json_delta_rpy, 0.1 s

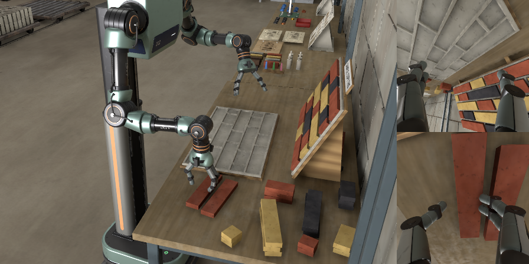R 418 -327 892, 2 0 -100, 100 -6 2, 60, tips 0 -39 146, 12 38 146, -12 38 147. L 422 271 1033, 35 -40 -85, 74 67 0, 126, tips 0 75 145, 12 -74 147, -12 -74 147. Base. Camera 879 -1488 1791, -33 81 -48, 92 38 0

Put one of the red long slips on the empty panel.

{"right": {"position": {"x": 1.3, "y": 0.2, "z": 0.9}, "grip": 0.31, "thumb": {"thumb_x": 0.0, "thumb_y": 9.0, "thumb_z": -2.0}, "index": {"index_x": 0.0, "index_y": -6.2, "index_z": -1.1}, "middle": {"middle_x": 0.0, "middle_y": -6.2, "middle_z": -1.1}}}
